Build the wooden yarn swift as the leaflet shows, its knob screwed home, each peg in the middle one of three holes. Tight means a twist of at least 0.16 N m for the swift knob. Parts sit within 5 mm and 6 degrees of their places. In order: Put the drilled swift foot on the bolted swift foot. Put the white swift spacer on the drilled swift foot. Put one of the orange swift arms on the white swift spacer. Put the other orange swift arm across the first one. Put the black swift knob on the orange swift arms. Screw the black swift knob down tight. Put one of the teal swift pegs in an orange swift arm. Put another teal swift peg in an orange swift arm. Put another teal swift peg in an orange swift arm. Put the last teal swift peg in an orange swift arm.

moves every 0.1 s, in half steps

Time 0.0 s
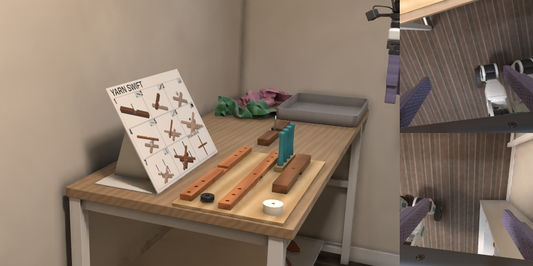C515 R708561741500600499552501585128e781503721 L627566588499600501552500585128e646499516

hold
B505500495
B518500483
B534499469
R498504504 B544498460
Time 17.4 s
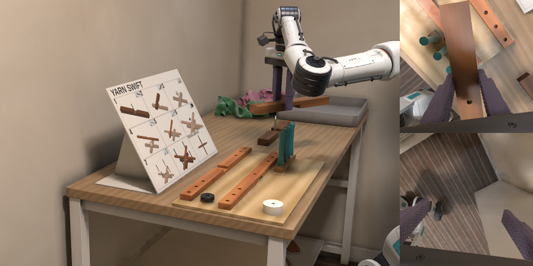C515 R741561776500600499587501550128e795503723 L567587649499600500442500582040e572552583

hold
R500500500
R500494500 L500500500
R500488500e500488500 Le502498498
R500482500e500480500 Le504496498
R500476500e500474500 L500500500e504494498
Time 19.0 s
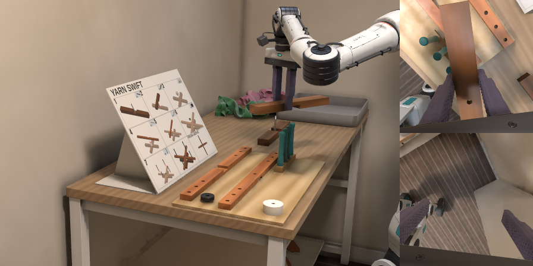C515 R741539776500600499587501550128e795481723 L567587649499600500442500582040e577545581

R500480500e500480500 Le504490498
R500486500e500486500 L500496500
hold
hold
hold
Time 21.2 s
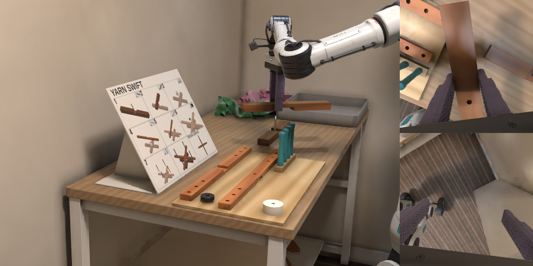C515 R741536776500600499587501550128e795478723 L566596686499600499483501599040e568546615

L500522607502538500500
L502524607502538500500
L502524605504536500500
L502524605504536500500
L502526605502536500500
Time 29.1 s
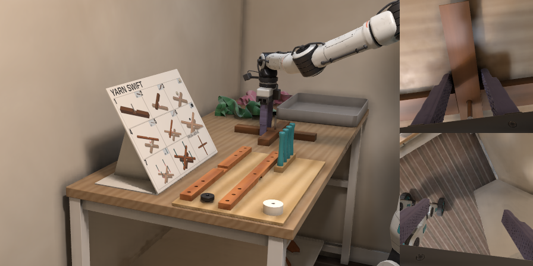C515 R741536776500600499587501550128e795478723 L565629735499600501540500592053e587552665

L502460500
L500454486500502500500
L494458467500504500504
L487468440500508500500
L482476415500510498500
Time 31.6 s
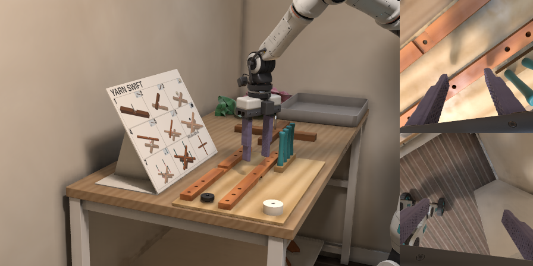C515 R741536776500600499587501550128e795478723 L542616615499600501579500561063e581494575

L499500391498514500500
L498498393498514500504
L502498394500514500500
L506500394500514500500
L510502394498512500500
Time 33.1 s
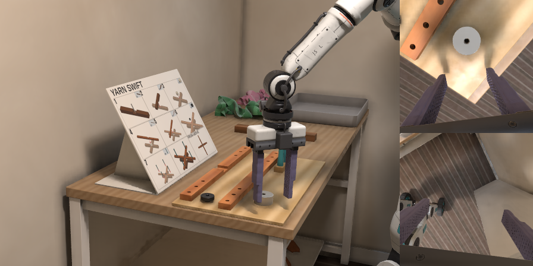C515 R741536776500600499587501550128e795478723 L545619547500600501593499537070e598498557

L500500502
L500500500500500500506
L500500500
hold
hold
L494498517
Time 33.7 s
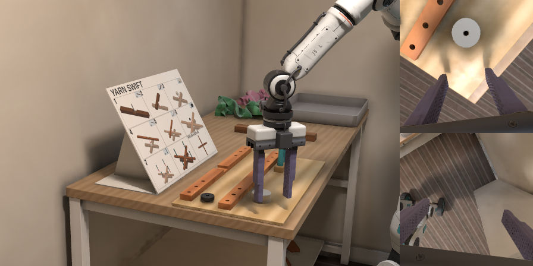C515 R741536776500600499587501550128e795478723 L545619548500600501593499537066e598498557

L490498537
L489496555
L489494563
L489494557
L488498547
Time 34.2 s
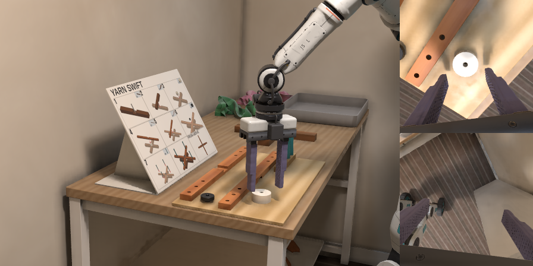C515 R741536776500600499587501550128e795478723 L542618562500600501593500537066e594495561

L493502529
L496506516
L497504506
hold
hold
L500502502
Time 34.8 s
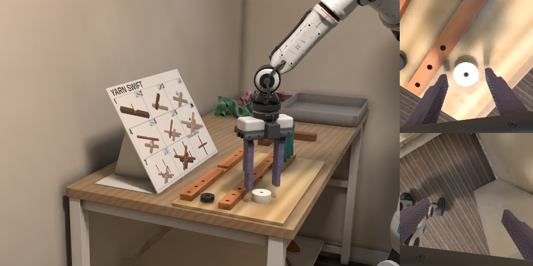C515 R741536776500600499587501550128e795478723 L541619566500600501593499537066e593496562

hold
hold
hold
L500518498
L500536498e481518510
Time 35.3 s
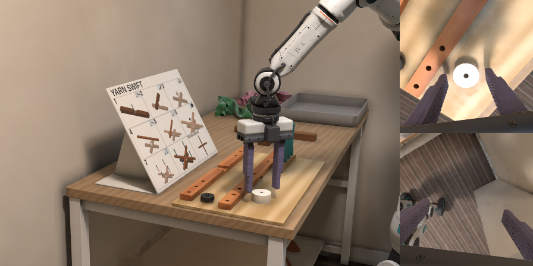C515 R741536776500600499587501550128e795478723 L541621566500600501593500537066e592497562

L500540500
L500532500
L500516500
L500504500
L500500500
L500500500500500500471
hold
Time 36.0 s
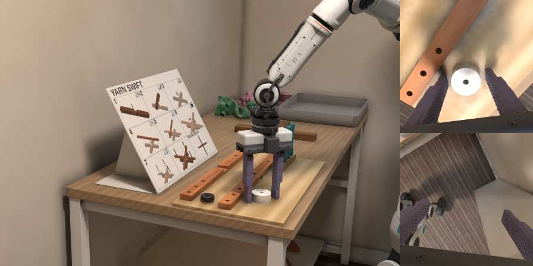C515 R741536776500600499587501550128e795478723 L541627566500600501593499536066e588500564

hold
hold
hold
hold
L500498500
L500484500
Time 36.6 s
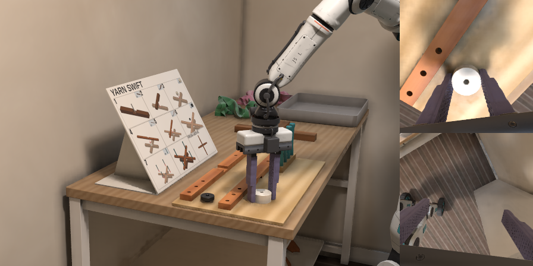C515 R741536776500600499587501550128e795478723 L541627566500600501593499537046e588500564

L500468500
L500452498
L500438500
L500428500
L500424502
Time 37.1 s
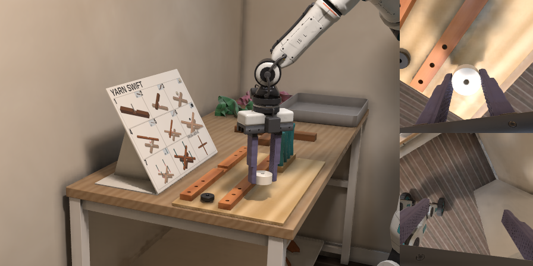C515 R741536776500600499587501550128e795478723 L541615566500600501593500537046e595492562

L500434500
L498448500
L500472502
hold
hold
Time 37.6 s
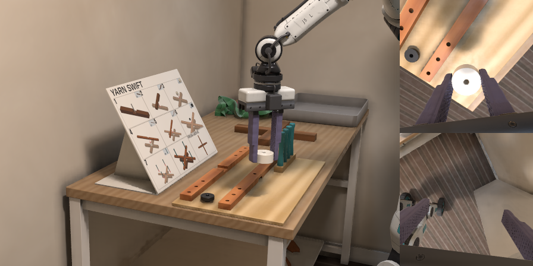C515 R741536776500600499587501550128e795478723 L541602566500600501593499537046e600486561

L498500500
L500500504
L503502527
L504502553
L505504579e479484526
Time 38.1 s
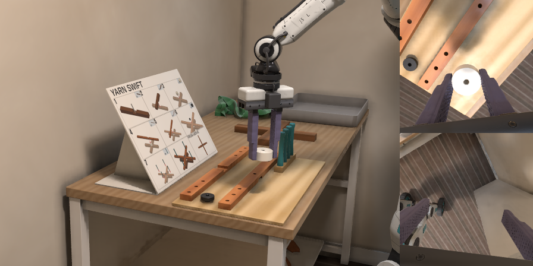C515 R741536776500600499587501550128e795478723 L541602574500600501593500537046e599485562

L505506595
L508504604
L508500606
L507498608
L505498609
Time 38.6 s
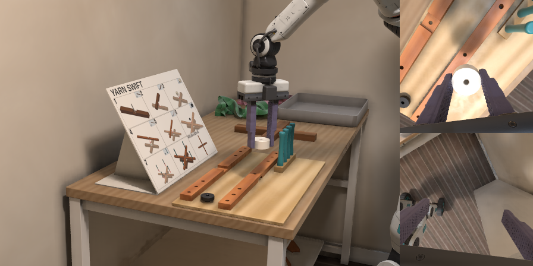C515 R741536776500600499587501550128e795478723 L543602602500600500593500536046e591483571

L505500611
L507502610
L509504610
L509504610
L507504608
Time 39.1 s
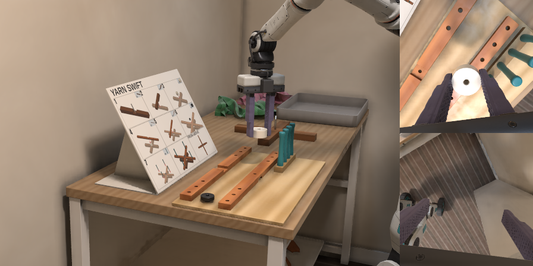C515 R741536776500600499587501550128e795478723 L545603633500600500593500536046e579493578

L507504608
L509504608502502500500
L514504606
L516504607
L520502607500498502500
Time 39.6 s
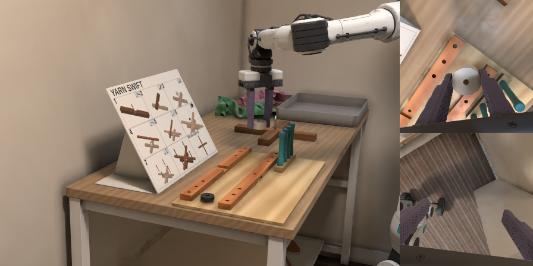C515 R741536776500600499587501550128e795478723 L549604662501600501593499536046e570528587

L524502607
L526502606
L530500604
L532500602
L536500601
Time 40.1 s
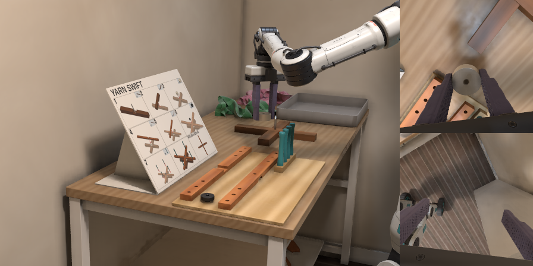C515 R741536776500600499587501550128e795478723 L556604690500600500593500536046e570551616

L538500601
L540502603
L542504604
L543506600
L539506595
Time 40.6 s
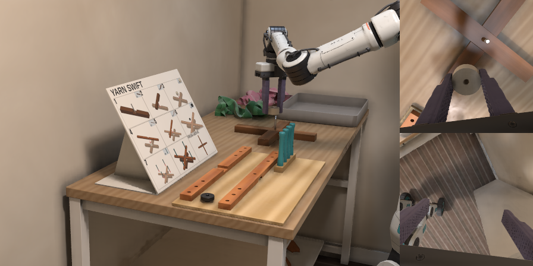C515 R741536776500600499587501550128e795478723 L566605716500600500593500537046e576555644

L534506587
L528506572
L515510544
L506512521
L501510506
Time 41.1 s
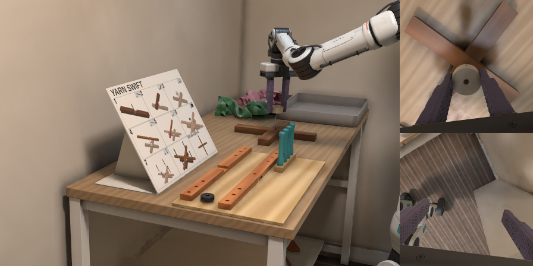C515 R741536776500600499587501550128e795478723 L572608732500600501593500536046e583553658

L502508504
hold
L500502502
L500502502
hold
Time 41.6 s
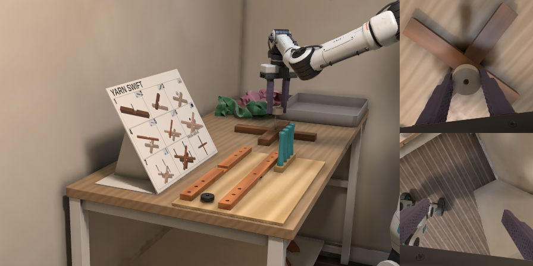C515 R741536776500600499587501550128e795478723 L573609732500600501593500536046e584554659

hold
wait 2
L498502498
L498504498
L500506498
L500508500
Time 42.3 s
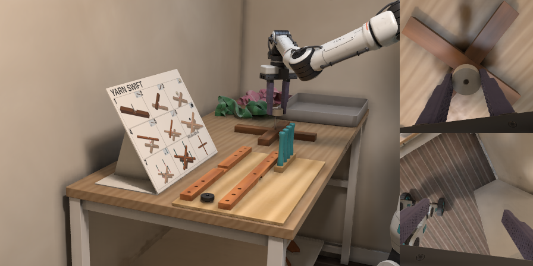C515 R741536776500600499587501550128e795478723 L572609732500600501593500536046e584554659

L500508500
L500508500
L500510500
L500512500
L500514500
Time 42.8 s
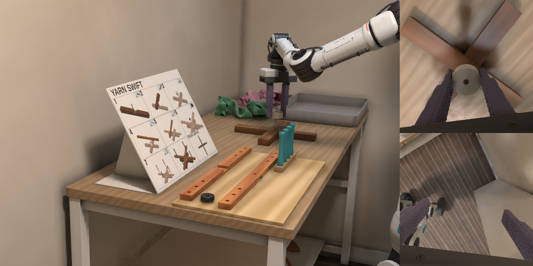C515 R741536776500600499587501550128e795478723 L572612732500600501593500536046e584555658

L500512498
L500510498
L500510500
L500510500
L500510500
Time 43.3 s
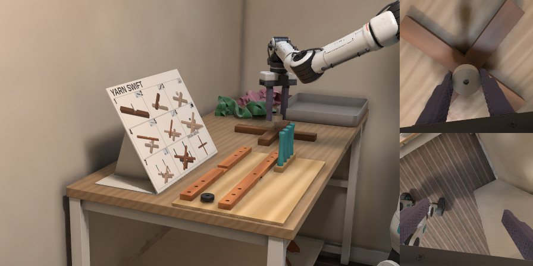C515 R741536776500600499587501550128e795478723 L572615732500600501593500536046e585556658

L500510498
L500512498
L500512498
L500510500
L500510500
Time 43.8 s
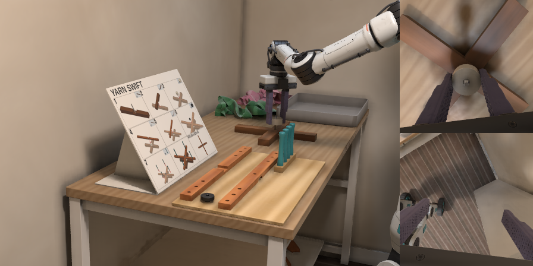C515 R741536776500600499587501550128e795478723 L572618732500600501593500536046e585557658

L500510500
L500512500
L500512500
L500512500
L500512500
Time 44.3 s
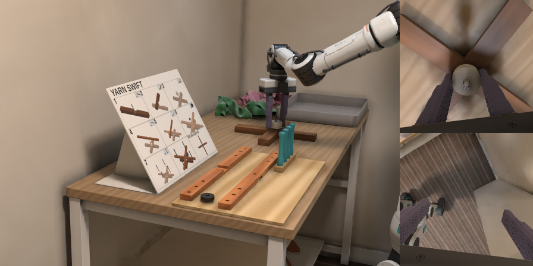C515 R741536776500600499587501550128e795478723 L572622732500600501593500536046e586558658

L502512500
L502510500
L500506500
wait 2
L500502500500500500515
L500502500500500500512
hold
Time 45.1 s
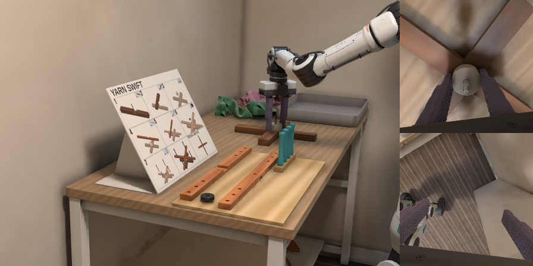C515 R741536776500600499587501550128e795478723 L572624732500600501593500536046e586559658

hold
hold
hold
L498494502
L498474502
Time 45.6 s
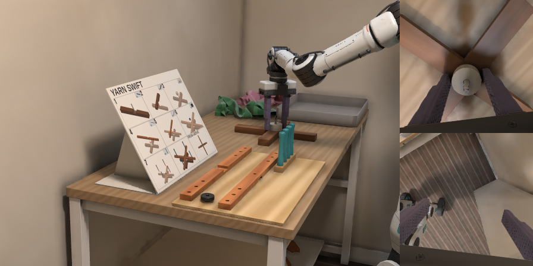C515 R741536776500600499587501550128e795478723 L572623732500600501593500536058e587559658

L498456498
L493454487500502500500
L487460470500506500500
L476470447500510500500
L466480428500514500503e460496431
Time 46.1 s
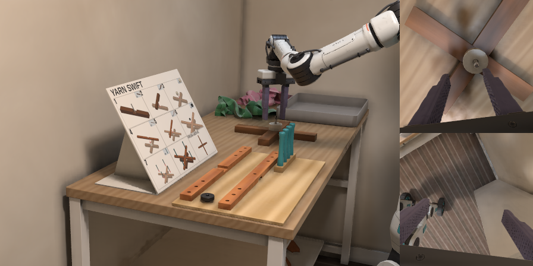C515 R741536776500600499587501550128e795478723 L568612724499600501595500531058e581557652

L458486412498518498500
L455492406498520498500
L453500406500518500500
L451506406500518500494
L453508406498518500500
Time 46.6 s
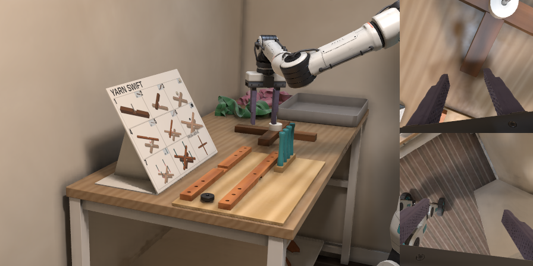C515 R741536776500600499587501550128e795478723 L555612698500600502599500514061e572555627

L455506406498518500500
L459506405498520498504
L459506407500520498490
L457506406500518500500
L455506404500518500500
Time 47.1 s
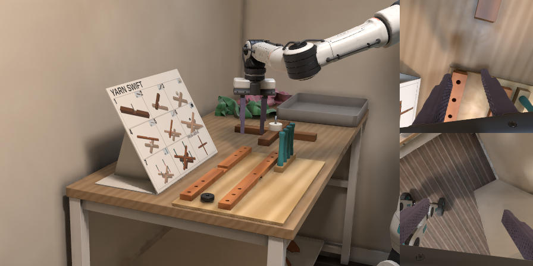C515 R741536776500600499587501550128e795478723 L544613673500600501600500495051e569545603

L453506402498518500500
L453506404498518500500
L455506406500518500500
L453504406500518500504
L453504406500520500500
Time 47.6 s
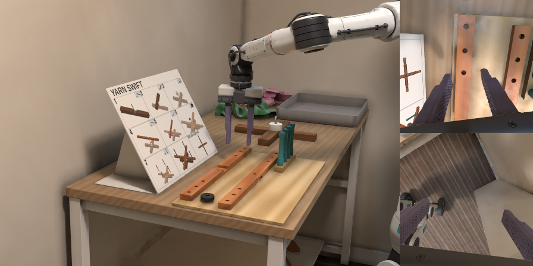C515 R741536776500600499587501550128e795478723 L532615649500600501598500480051e570526586

L455506406500518500500
L455508406500518500496
L452510408500518500500
L459512421500516502500
L469514436498512502506
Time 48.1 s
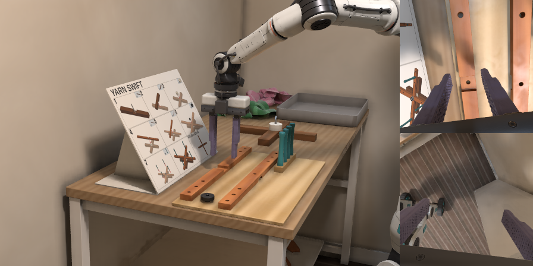C515 R741536776500600499587501550128e795478723 L520617625501600502593500463052e572512583

L483516460498508500500
L492518481
L497514492500502500500
hold
hold
hold
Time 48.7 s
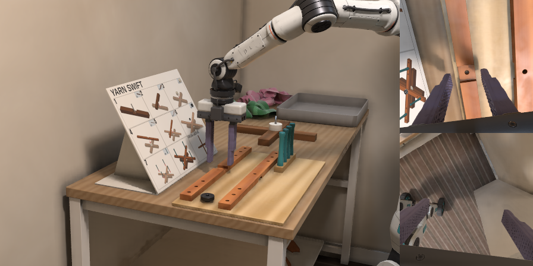C515 R741536776500600499587501550128e795478723 L518621619501600501591500460051e572513583

hold
L502516500
L504530502
L504532500
L502524500
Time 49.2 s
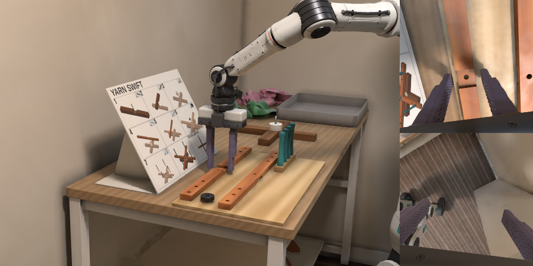C515 R741536776500600499587501550128e795478723 L518625619501600501592500460051e571516583

L500514500
hold
L500500500
L502500500498500500470
hold
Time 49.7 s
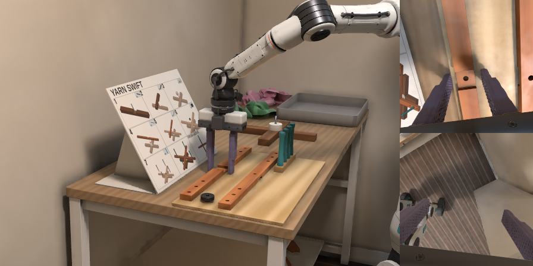C515 R741536776500600499587501550128e795478723 L518627619501600500592500460051e571518583

hold
hold
hold
hold
L500498500
L498482498
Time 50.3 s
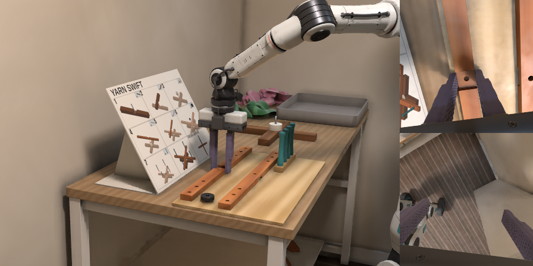C515 R741536776500600499587501550128e795478723 L518627619501600500591499460032e571518583

L498464498
L498450500
L500448500
L500466500
hold
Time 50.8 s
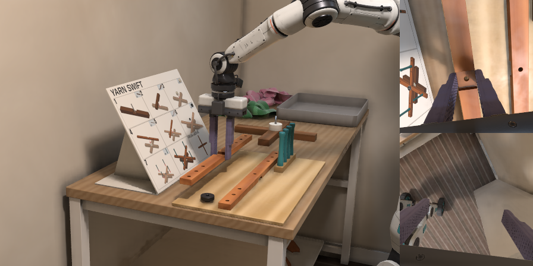C515 R741536776500600499587501550128e795478723 L518617619500600500592500460032e572510582

hold
L500500500
L502498504
L512494522
L523492545
